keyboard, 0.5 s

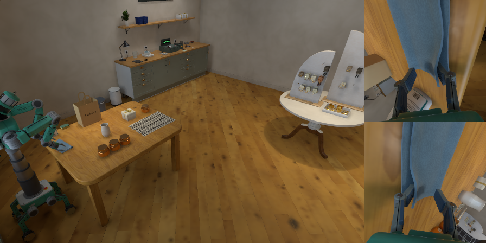R -1313 1496 1906, 36 77 53, 43 -64 64, 43. L -1480 1497 2024, 36 77 53, -43 64 -63, 43. Base. Camera 2291, 0 52 85, 100 1 0

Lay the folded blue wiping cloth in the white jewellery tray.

R> r4 x1 L> r5 x1
